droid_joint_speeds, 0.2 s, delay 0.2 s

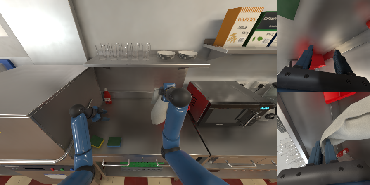R joints -11 40 135 -7 -112 -85, 598 -141 457, 90 6 -44, -44 5 -90, 14. L joints 18 24 116 35 -111 -62, 587 250 228, 51 -41 -76, 83 47 30, 56. Torso joints 730. Camera 118 1 774, 82 1 -58, 1 -100 0

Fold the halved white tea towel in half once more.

[-0.22, -0.33, 0.12, -0.03, 0.05, 0.24, 0.90, 0.06, 0.04, -0.29, 0.03, -0.01, -0.36, 0.40, 0.000]
